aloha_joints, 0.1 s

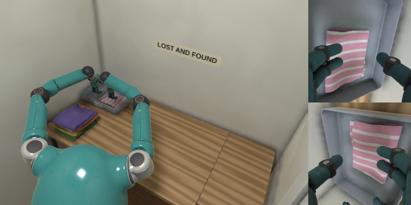R joints 135 26 -85 54 75 -78 -104, 726 27 929, 55 -9 -83, -79 25 -55, 50, tips 0 -34 146, 12 33 146, -12 34 147. L joints 128 54 -84 67 -96 64 29, 765 145 931, 55 -9 -83, 79 -26 56, 50, tips 0 34 145, 12 -33 147, -12 -33 147. Torso joints 327. Base. Camera -525 -333 1885, 78 7 -63, 11 -99 4
[2.241, 0.934, -1.472, 1.174, -1.680, 1.125, 0.513, 0.40, 0.000, 0.034, 0.145, 0.012, -0.033, 0.147, -0.012, -0.033, 0.147, 2.349, 0.459, -1.492, 0.950, 1.309, -1.360, -1.815, 0.40, 0.000, -0.034, 0.146, 0.012, 0.033, 0.146, -0.012, 0.034, 0.147, 0.327, 0.000, 0.000, 0.000]

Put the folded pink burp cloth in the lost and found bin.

[2.276, 0.949, -1.467, 1.211, -1.672, 1.176, 0.548, 0.40, 0.000, 0.034, 0.145, 0.012, -0.033, 0.147, -0.012, -0.033, 0.147, 2.372, 0.506, -1.470, 1.013, 1.327, -1.399, -1.815, 0.40, 0.000, -0.034, 0.145, 0.012, 0.034, 0.146, -0.012, 0.034, 0.146, 0.327, 0.000, 0.000, 0.000]
